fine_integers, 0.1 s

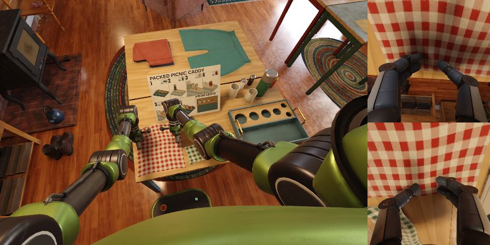R 499 -63 797, 2 0 -100, 100 -5 2, 34, tips 0 -27 145, 12 23 147, -12 24 147. L 511 152 797, 1 0 -100, -100 5 -1, 33, tips 0 26 145, 12 -24 146, -12 -24 147. Base. Camera 93 -15 1749, 45 -11 -89, -23 -97 0
49921,-6310,79705,22651,21613,240,3351,0,-2686,14518,1151,2342,14678,-1152,2407,14654,51058,15244,79713,-21649,22673,-143,3299,0,2624,14533,1151,-2380,14648,-1152,-2390,14677,0,0,0

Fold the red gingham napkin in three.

50071,-6326,79367,22596,21547,330,2522,0,-2342,14537,1151,1842,14678,-1151,1907,14654,51189,15275,79307,-21597,22604,-271,2921,0,2652,14550,1151,-1880,14648,-1151,-1890,14677,10,7,1
